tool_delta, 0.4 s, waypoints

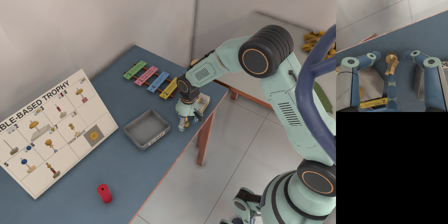R 79 943 671, 0 100 0, -100 0 -9, 56, tips 0 -36 147, 31 18 146, -31 18 146. Base. Camera 976, 0 79 61, 100 0 0

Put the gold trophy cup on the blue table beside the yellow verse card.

R510514357500500526523t500489500i510506500m490506500
